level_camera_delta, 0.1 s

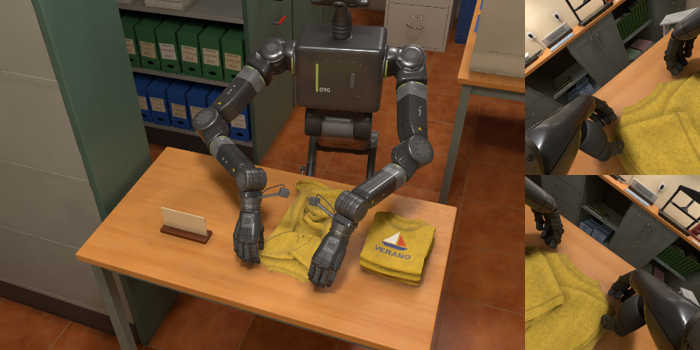R -71 1238 1138, 14 99 0, -29 4 -96, 38, tips 15 20 124, 21 73 125, 4 73 125, -13 74 122, -27 76 110. L 100 1237 1056, -10 99 11, 54 -4 84, 38, tips 15 -20 124, 21 -74 126, 4 -73 125, -13 -74 122, -28 -75 109. Base. Camera 1260, -3 64 77, 100 5 0

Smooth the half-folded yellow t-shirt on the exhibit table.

R500503500500500500499t500500500m500500500r500499500l500500500 L500503501500500500499t500500500m500500500l500500500
